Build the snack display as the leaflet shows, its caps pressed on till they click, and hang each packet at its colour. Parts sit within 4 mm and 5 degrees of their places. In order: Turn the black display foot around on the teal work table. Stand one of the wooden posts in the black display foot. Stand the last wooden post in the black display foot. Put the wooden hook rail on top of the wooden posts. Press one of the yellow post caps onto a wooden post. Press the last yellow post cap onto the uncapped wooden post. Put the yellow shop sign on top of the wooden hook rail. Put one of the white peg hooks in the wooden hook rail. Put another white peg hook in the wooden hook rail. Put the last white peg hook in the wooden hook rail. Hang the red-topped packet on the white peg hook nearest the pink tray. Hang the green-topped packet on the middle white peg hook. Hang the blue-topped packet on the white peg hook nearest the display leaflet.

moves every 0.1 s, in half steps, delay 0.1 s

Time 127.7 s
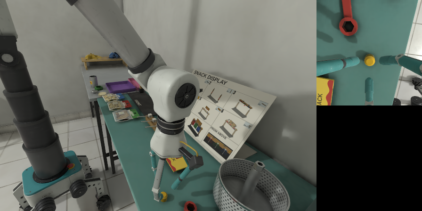C527 R505602312500600500400500490039t500474699i523513699m478513700e441459304

R494544501
R496524502
hold
hold
hold
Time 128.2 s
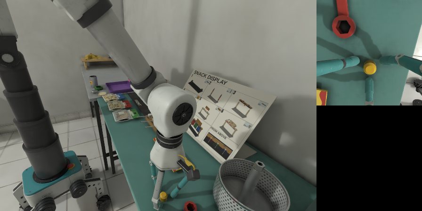C527 R505609312500600500401500490039t500474699i523513699m478513700e444465308

Rt500502500i498499500m503499500
Rt500504500i496498500m505497500
Rt500504500
Rt500504500i497498500m505497500
Rt500504500i497498500m505497500
Rt500504500i497498500m505497500
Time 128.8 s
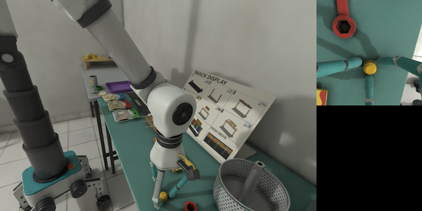C527 R505609312500600500401500490028t500479699i518511699m484509700e444465308

Rt500504501i497498501m505497500
Rt500504501i497498501m505497500
Rt500505500i496498500m505497500
Rt500502499i497499499m503499499
Rt500509496i489493495m511494495
Rt500516494i480488491m520488490
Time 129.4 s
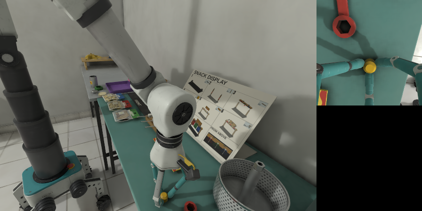C527 R505609312500600500401500490019t500484700i515509700m489506701e444465308

R496494502t500520493i475485489m525485488
R496476502t500513495i483490493m517490492
R496454509t500513496
R495432528500498500500
R494418556500494500500
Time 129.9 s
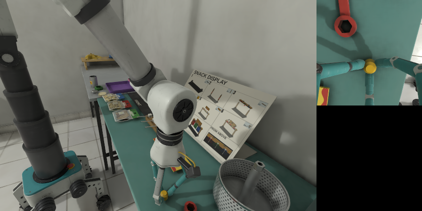C527 R505606312500600500401500490016t500485699i514509699m490506699e443463306

R495412579500492500500
R497410594500492500500
R497414601500492500500
R496416606500490500500
R496418609500490500500
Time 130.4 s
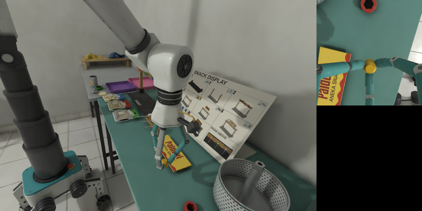C527 R505589328500600500401500485016t500485699i514508699m490506699e439455302

R496418609502490501500
R495420610502492501500
R495422610502492501500
R495424610500490500500
R495424610500490500500
